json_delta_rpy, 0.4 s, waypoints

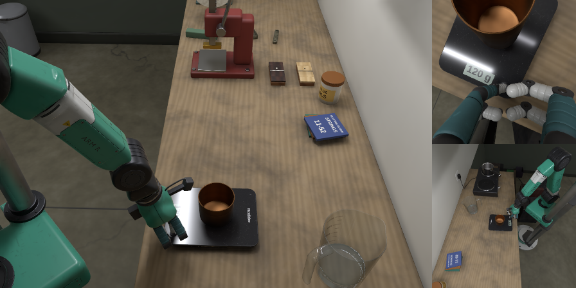R 197 372 38, 8 24 -97, 95 -32 0, 0, tips 0 0 146, 18 11 108, -18 11 108, -18 -11 108. Camera 636 90 799, -52 50 -69, 69 73 0

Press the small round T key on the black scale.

{"arm": {"position": {"x": 0.0, "y": -0.1, "z": -4.7}, "thumb": {"thumb_x": -0.4, "thumb_y": -1.0, "thumb_z": -0.1}, "index": {"index_x": 0.0, "index_y": -0.2, "index_z": -0.2}, "middle": {"middle_x": 0.0, "middle_y": 0.1, "middle_z": -0.1}, "ring": {"ring_x": 0.0, "ring_y": -0.1, "ring_z": -0.1}}}
